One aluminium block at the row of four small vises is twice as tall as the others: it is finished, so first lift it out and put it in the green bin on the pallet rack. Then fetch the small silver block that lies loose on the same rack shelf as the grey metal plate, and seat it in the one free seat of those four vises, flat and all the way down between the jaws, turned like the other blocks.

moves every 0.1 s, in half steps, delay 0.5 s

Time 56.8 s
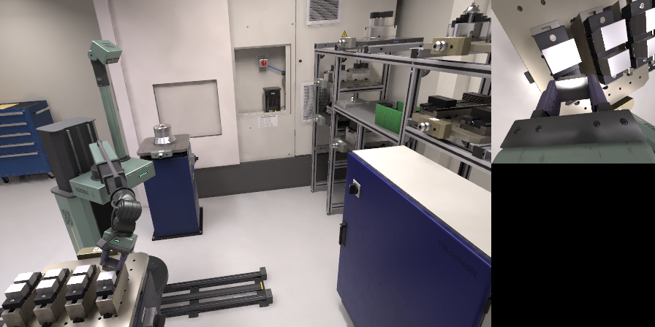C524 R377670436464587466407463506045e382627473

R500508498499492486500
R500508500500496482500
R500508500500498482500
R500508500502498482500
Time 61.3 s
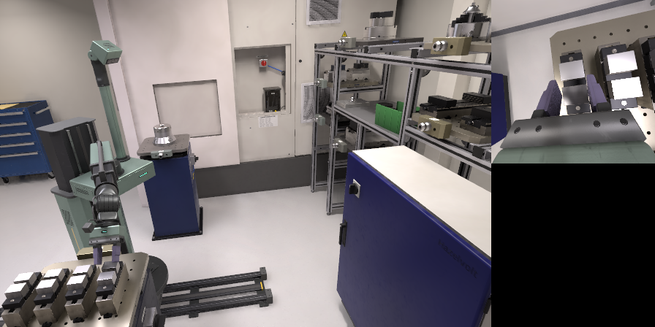C524 R376664431509574433401500488037e361628487

R500510498508500501500
R500512498510500501500
R500512500510500503500
R500512500510500501500
R500512500508502501500
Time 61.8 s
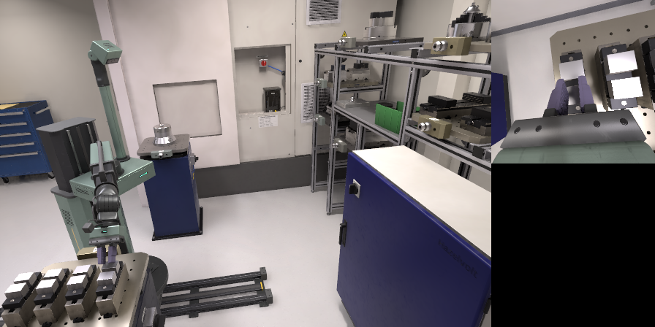C524 R376664431509574433401500488021e361628486

hold
R502502498500500500500
hold
hold
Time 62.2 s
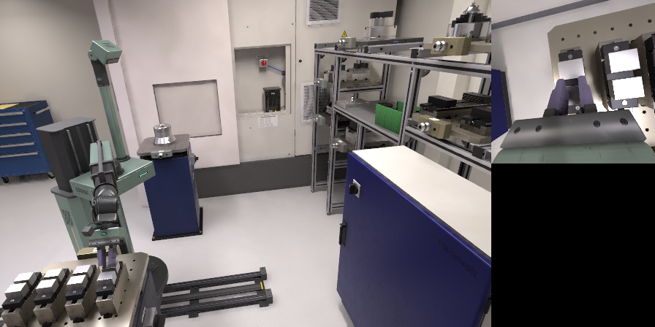C524 R376665431508578437401500488020e362627484

hold
hold
R502504498502500500500
R502506498504500500500
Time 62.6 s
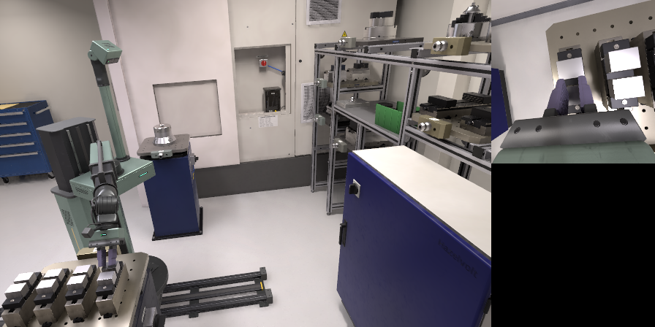C524 R376666431507579439401500488020e362627483

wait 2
R502502498500500500500
R502498498496500498500
R502496498496500498500
R502494498496500500500
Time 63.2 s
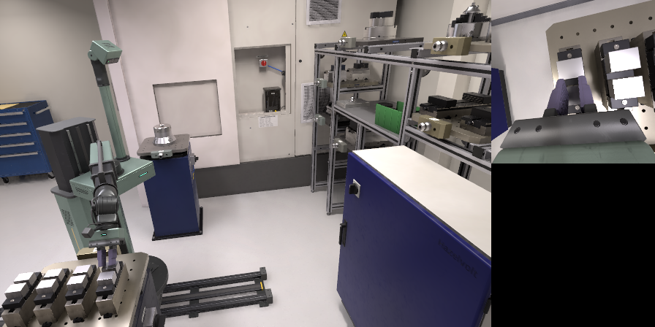C524 R376666431507579439401500488020e362627483

R500498498500500500500
R500502500504500500500
R500504500506500501500
R500506500506498501500
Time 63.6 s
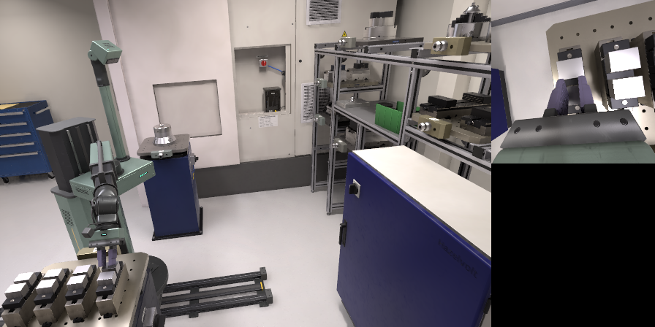C524 R376666431508578438401500488021e361628484

R500508500506500501500
R500508500506500501500
R500508500506500501500
hold
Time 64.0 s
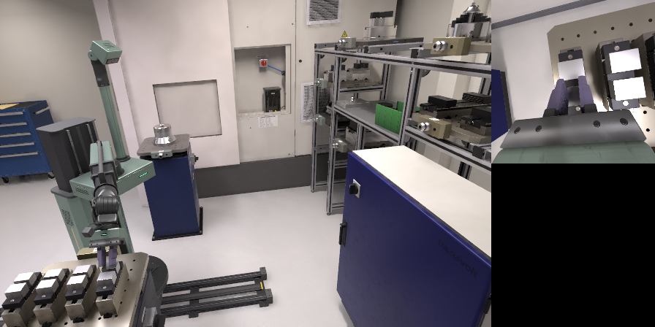C524 R376666431508578438401500488021e362628484

hold
hold
R502502498500500500500
hold
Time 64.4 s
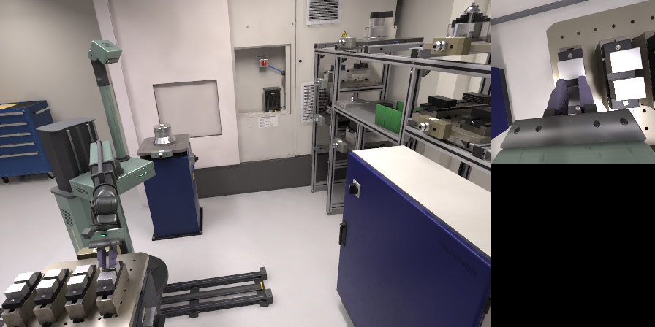C524 R376666431508580440401500487021e362627482

hold
hold
hold
R502500498500500500500
R502498498498500500500
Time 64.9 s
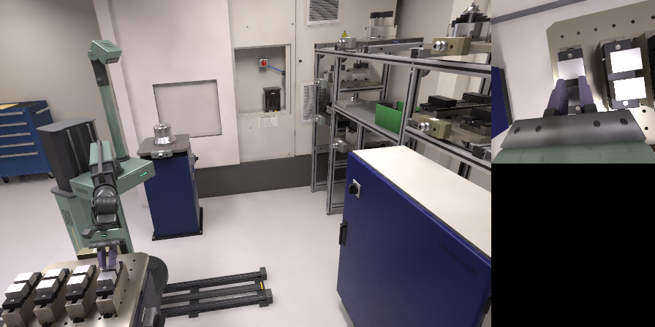C524 R376666431508580440401500487021e362627482

R502496498496500500500
R502494498496500498500
R500498498500500498500
R498502500504500500500
R500506500508500503500
R500508500508500501500
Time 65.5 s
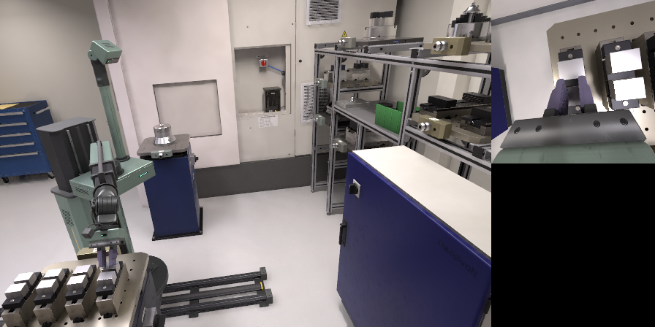C524 R376666431508579439401500487021e362627483

R500510500508500501500
R500510500508500501500
hold
R502504496500500500500
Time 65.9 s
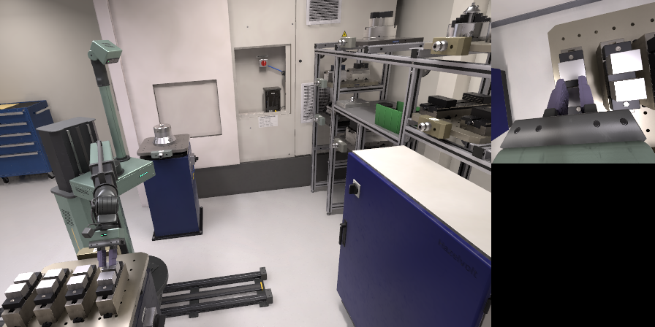C524 R376666431508579439401500487021e362627483

hold
hold
hold
hold
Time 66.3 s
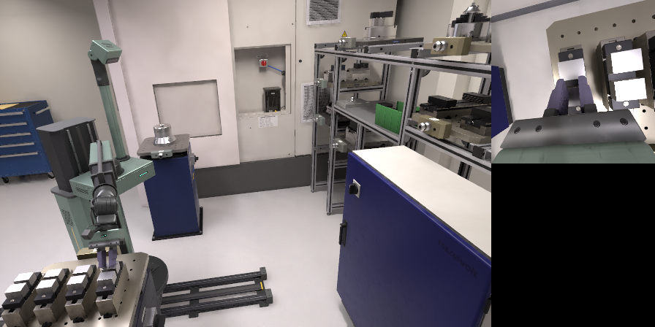C524 R376666431508581442401500487020e362627481

R500498498496500500500
R500490498488500499540
R500482500484500498540
R500476504482500498540
R499478506482500498540
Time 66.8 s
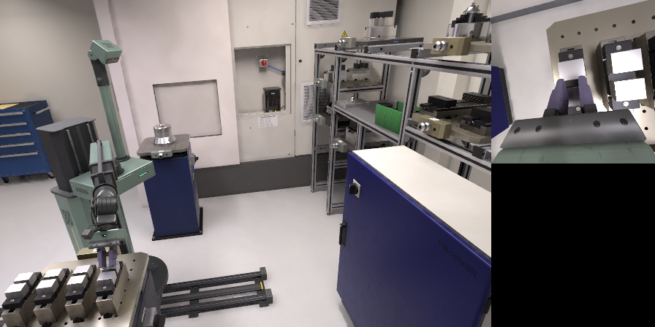C524 R376666431508580441401500487020e362627481

R499482506486500497530
hold
R500496500
hold
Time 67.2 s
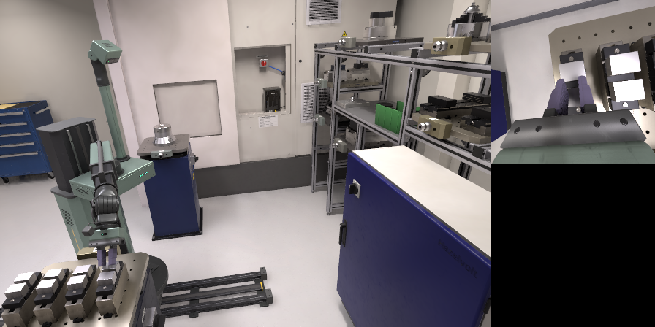C524 R376664430508576435401500487026e361627484

hold
R500494500
R500484500e500484500
R500468500e500470500
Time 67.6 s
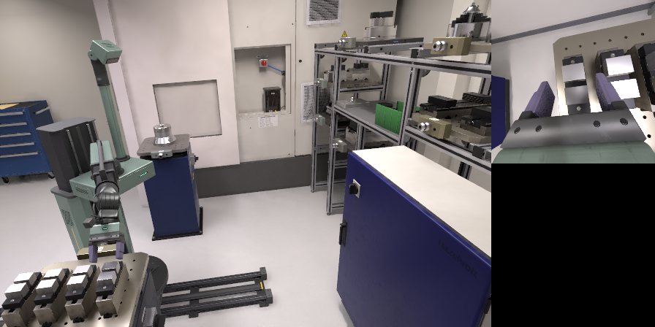C524 R376661431509569428401500487070e360627489

R500456500e500460502
R500446500e500456504
R500442500e499456506
R500446500e500456504
R500448500e500458502
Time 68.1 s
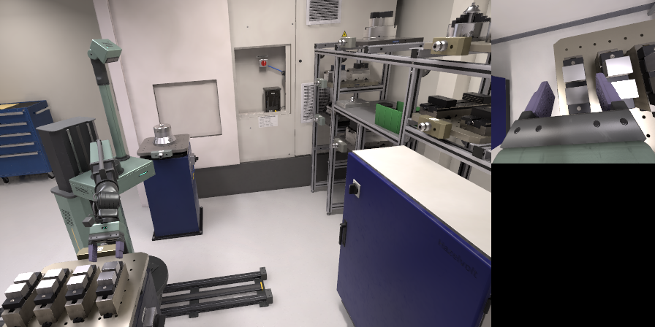C524 R376659431509569428401500487070e360626489

R500450500e500456502
R500450500e500456500
R500458500e500458496
R500474500e500470496
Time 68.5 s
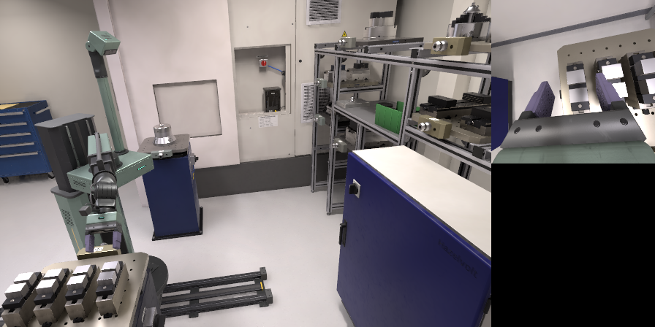C524 R376649431510568427401500487070e360616489

hold
hold
hold
hold
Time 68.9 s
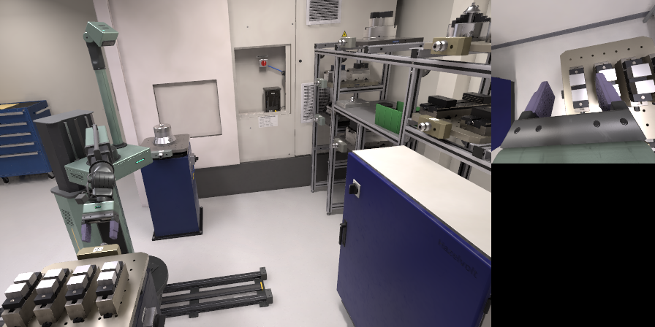C524 R376639431510568427401500487070e360606489

hold
hold
hold
hold
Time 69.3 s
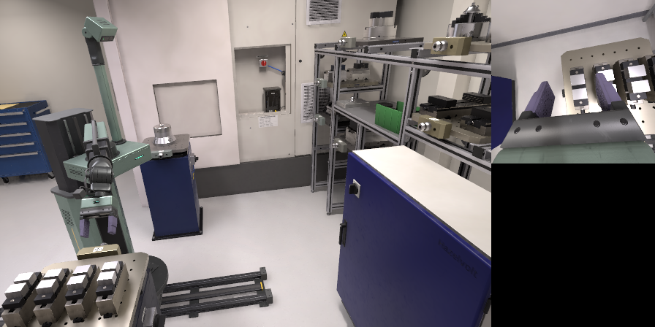C524 R376636431509569428401500487070e360602489

hold
hold
hold
hold
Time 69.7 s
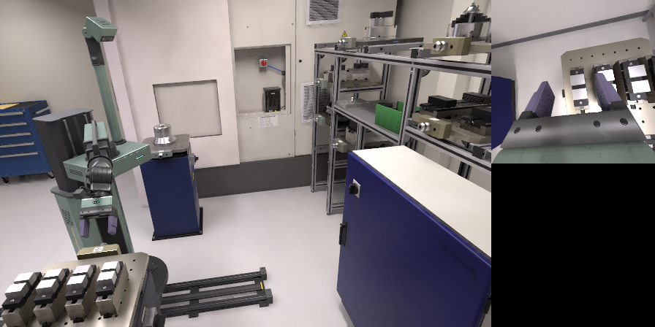C524 R376636431509569428401500487070e360602489

hold
hold
hold
hold
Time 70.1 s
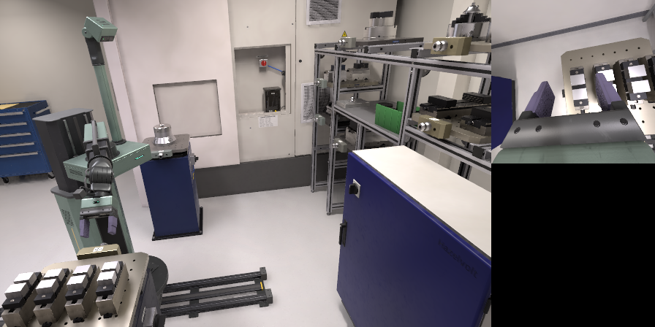C524 R376636431509569428401500487070e360602489

done
